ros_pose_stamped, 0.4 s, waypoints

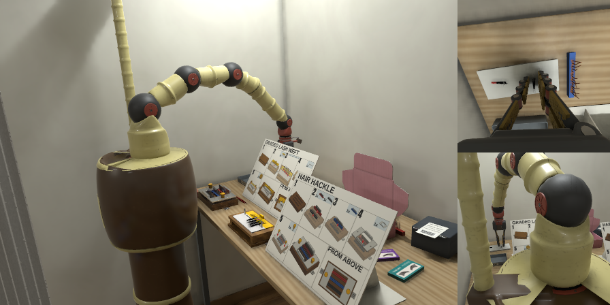R 717 310 38, 0 0 -100, 16 -99 0, 21. Base. Camera 93 -1473 662, 17 95 -25, 98 -20 -9
pose: {position: {x: 0.7169, y: 0.3101, z: 0.0379}, orientation: {x: 0.997, y: 0.081, z: 0.001, w: 0.001}}
gripper: {position: 0.0210}
base: {forward: 0.0000, left: 0.0000, turn_left: 0.000}

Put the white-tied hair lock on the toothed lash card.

pose: {position: {x: 0.7164, y: 0.3095, z: 0.0308}, orientation: {x: 0.997, y: 0.081, z: 0.002, w: 0.001}}
base: {forward: 0.0001, left: 0.0003, turn_left: 0.000}
